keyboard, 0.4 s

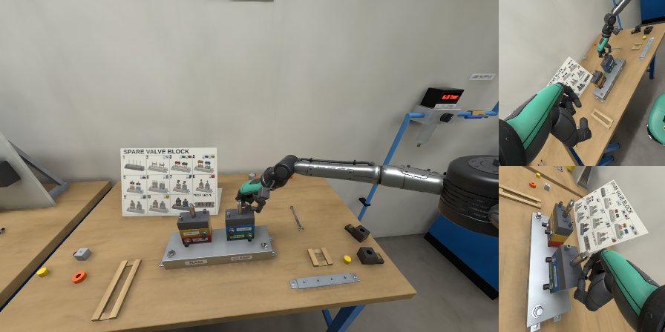R 5 440 434, 1 100 -1, -87 1 50, 0, tips 18 36 105, 19 59 105, 7 44 71, -10 40 64, -21 39 58. L -354 154 116, 0 100 0, -40 0 -91, 12, tips 17 -28 106, 17 -67 108, 6 -44 74, -10 -40 66, -21 -39 59. Base. Camera 600, 0 52 85, 100 -1 0

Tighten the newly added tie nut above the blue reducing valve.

R> d2 s1 e32 x1 thumb 0 4 -2 index 1 -3 -1 middle 0 0 -4 ring 0 0 -4 little 0 0 -3
